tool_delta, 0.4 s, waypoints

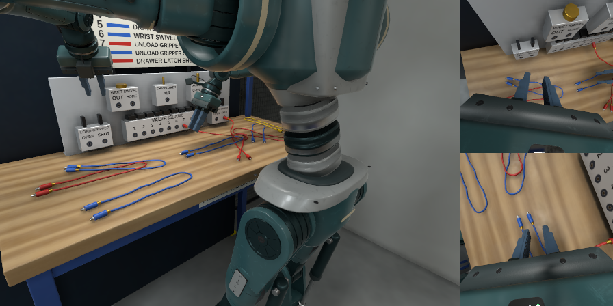R -118 260 874, -40 87 -29, -57 1 82, 26. L -364 116 719, -16 83 53, 96 0 29, 26. Base. Camera 345, 1 38 93, 100 -3 0

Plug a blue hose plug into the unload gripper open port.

R513484549514510478500 L500500500 B500500500
